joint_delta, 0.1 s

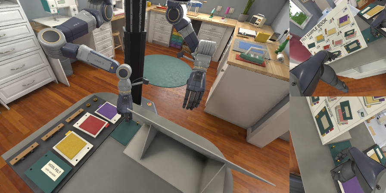R joints 37 73 -114 98 44 -66 84, 447 -118 35, -25 3 -97, 96 -10 -25, 40, tips 15 19 124, 24 74 125, 6 75 125, -10 40 66, -21 39 60. L joints 51 47 -66 104 46 -80 2, 503 163 167, -1 0 -100, -86 50 1, 96, tips 15 12 123, 21 -106 124, 4 -106 125, -13 -107 122, -28 -104 102. Torso joints 567. Base. Camera 901 -167 597, -70 20 -69, 21 97 7

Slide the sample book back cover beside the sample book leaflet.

R468478499537468449570501t500500500m500500499r500499500l500500500 L472475472459482556467500 B500500500
